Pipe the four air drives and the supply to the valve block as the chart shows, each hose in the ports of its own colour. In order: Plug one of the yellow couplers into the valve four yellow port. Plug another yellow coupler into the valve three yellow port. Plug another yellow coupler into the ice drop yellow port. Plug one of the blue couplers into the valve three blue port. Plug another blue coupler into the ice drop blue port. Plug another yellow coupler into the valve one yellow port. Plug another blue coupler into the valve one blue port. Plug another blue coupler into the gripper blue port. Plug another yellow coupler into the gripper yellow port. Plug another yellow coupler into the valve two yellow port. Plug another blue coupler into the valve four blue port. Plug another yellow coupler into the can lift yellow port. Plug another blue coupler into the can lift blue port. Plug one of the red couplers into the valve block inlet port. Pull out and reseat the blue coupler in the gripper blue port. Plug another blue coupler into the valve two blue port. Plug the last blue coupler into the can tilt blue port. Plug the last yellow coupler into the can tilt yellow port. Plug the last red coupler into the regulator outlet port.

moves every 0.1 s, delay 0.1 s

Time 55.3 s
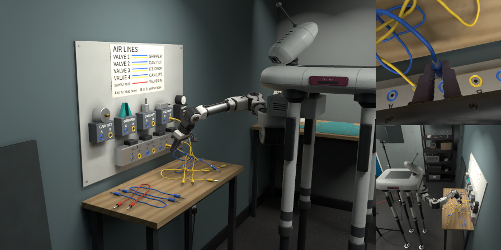C511 R474626728455585527448500414014e583565745

R490500506
R492500505
R492500505e494498499
R491500506
R490500506
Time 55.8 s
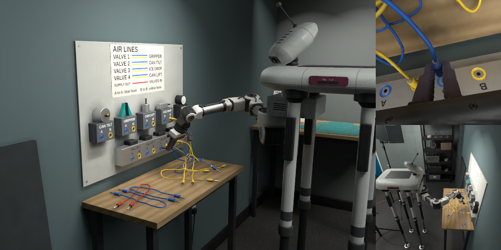C511 R469626731455585527448500414014e580566745

R489500507
R492499505
hold
hold
hold
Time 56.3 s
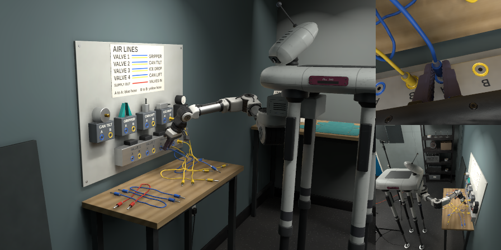C511 R465626733455585527448500414014e577567745

R495500503
R491500506
R488500507
R487500508
R489500507
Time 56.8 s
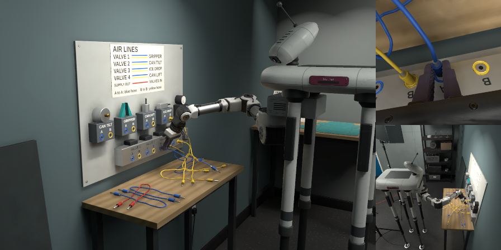C511 R463626734456586527448500414014e575567744

R493500505
hold
hold
hold
R494500504
R493500505
